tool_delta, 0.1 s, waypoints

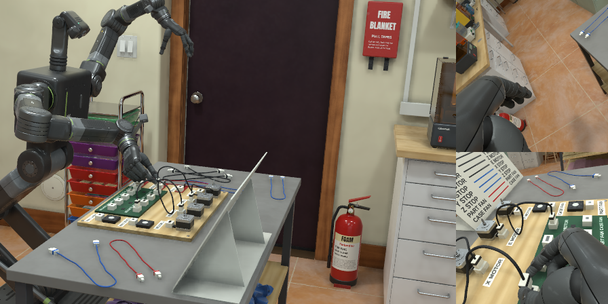R -200 572 1831, 75 64 -19, -23 -2 -97, 6, tips 15 33 124, 15 62 125, 6 45 62, -10 43 56, -22 42 50. L -201 236 2484, 0 100 0, -97 0 24, 96, tips 15 12 123, 21 -106 124, 4 -106 125, -13 -107 122, -28 -104 102. Base. Camera 1498, 1 25 97, 100 -5 0

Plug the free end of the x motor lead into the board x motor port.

R497499502497500503494t501509498i501491497m500500500r500499500l500500500 L501499500500500500500 B500500500
